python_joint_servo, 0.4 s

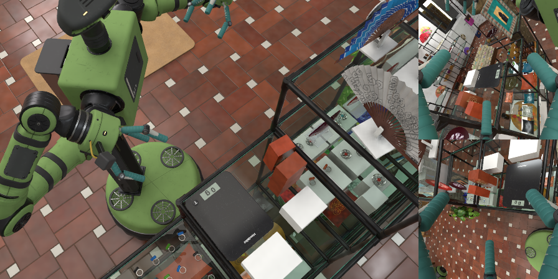R joints 60 116 12 123 -58 91 53, 276 -342 362, 81 -1 -59, -19 -95 -25, 102. L joints 69 33 -20 110 -47 78 -35, 338 42 332, -30 -94 -18, -91 34 -25, 102. Torso joints 880. Camera 445 -636 1077, -7 42 -90, 99 11 -3
right.servo_j([1.051, 2.032, 0.216, 2.154, -1.013, 1.584, 0.928])
right.gripper.move(0.102)
left.servo_j([1.210, 0.574, -0.348, 1.913, -0.828, 1.367, -0.611])
left.gripper.move(0.102)
torso.move(0.880)

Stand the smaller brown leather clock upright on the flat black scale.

right.servo_j([1.049, 2.033, 0.218, 2.155, -1.012, 1.583, 0.928])
left.servo_j([1.328, 0.506, -0.659, 1.983, -1.213, 1.113, -0.251])
